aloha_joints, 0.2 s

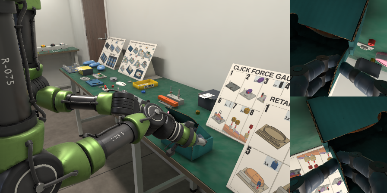R joints -31 -10 100 -47 -52 -34, 539 -7 92, 73 51 -45, -41 86 30, 0, tips 0 -8 144, 12 5 145, -12 8 147. L joints -32 -17 106 -56 -77 -12, 498 135 94, 89 -5 -45, -10 95 -31, 0, tips 0 9 144, 12 -4 145, -12 -8 146. Torso joints 687. Base. Camera 154 -615 505, 30 89 -35, 94 -33 -5
[-0.559, -0.300, 1.857, -0.981, -1.340, -0.202, 0.00, 0.000, 0.009, 0.144, 0.012, -0.004, 0.145, -0.012, -0.008, 0.146, -0.546, -0.182, 1.750, -0.812, -0.904, -0.598, 0.00, 0.000, -0.008, 0.144, 0.012, 0.005, 0.145, -0.012, 0.008, 0.147, 0.687, 0.000, 0.000, 0.000]

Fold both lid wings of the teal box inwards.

[-0.611, -0.320, 1.752, -1.143, -1.273, 0.004, 0.00, 0.000, 0.001, 0.141, 0.012, 0.003, 0.142, -0.012, 0.003, 0.142, -0.556, -0.220, 1.671, -1.029, -0.747, -0.340, 0.00, 0.000, 0.002, 0.140, 0.012, -0.002, 0.142, -0.012, -0.002, 0.142, 0.687, 0.000, 0.000, 0.000]
